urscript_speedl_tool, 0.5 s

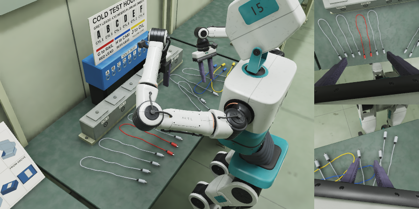R 298 996 1297, 22 93 -31, -86 3 -51, 45. L 11 790 931, 0 100 0, 56 0 83, 128. Base. Camera 1103, 1 68 73, 100 -1 0

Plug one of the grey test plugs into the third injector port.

speedl(in_tool([-0.006, -0.045, 0.050, 0.19, 0.08, -0.58]), a=5) # right
rq_move(172) # right
speedl(in_tool([0.000, 0.000, 0.000, 0.00, 0.00, 0.00]), a=5) # left
rq_move(0) # left
set_base([0.000, 0.000, 0.000])
